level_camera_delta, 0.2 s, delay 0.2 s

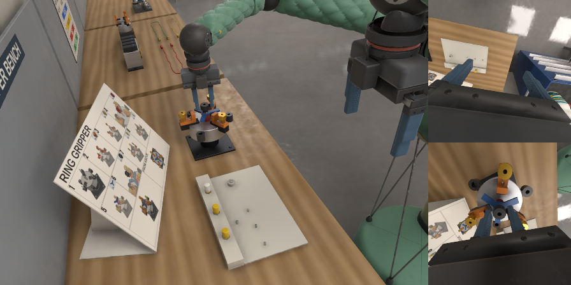R -84 527 891, 0 100 0, 99 0 12, 35. L 216 311 419, 0 100 0, 24 0 -97, 110. Camera 686, -6 61 79, 99 10 0

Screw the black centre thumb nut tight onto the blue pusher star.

R500501501500399500500 L500500500500500500500
